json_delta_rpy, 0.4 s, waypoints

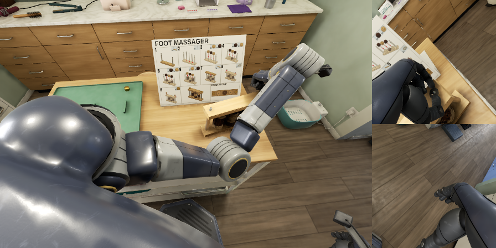R 276 -330 888, -17 12 -98, 80 -56 -21, 96, tips 15 -12 123, 21 106 124, 4 106 125, -13 107 122, -28 104 102. L 622 25 1015, -4 -3 -100, -85 -52 5, 7, tips 18 -30 107, 18 -61 108, 6 -44 69, -10 -41 62, -22 -40 56. Base. Head 33 56. Camera 93 38 1446, 47 31 -83, 55 -83 0

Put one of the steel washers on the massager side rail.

{"right": {"position": {"x": 0.1, "y": 0.2, "z": 0.0}}, "left": {"position": {"x": -0.2, "y": -0.5, "z": -3.6}, "rotation": {"roll": 0.0, "pitch": -0.1, "yaw": 0.0}, "grip": 0.04, "thumb": {"thumb_x": -0.6, "thumb_y": -2.2, "thumb_z": -1.7}, "index": {"index_x": 0.8, "index_y": 4.5, "index_z": -2.3}, "middle": {"middle_x": 0.0, "middle_y": 0.0, "middle_z": -0.1}, "ring": {"ring_x": -0.1, "ring_y": -0.1, "ring_z": -0.1}, "little": {"little_x": 0.3, "little_y": 0.0, "little_z": -0.2}}, "base": {"forward": 0.1, "left": 0.0, "turn_left": 0.0}, "head": {"pan": -0.1, "tilt": 0.0}}
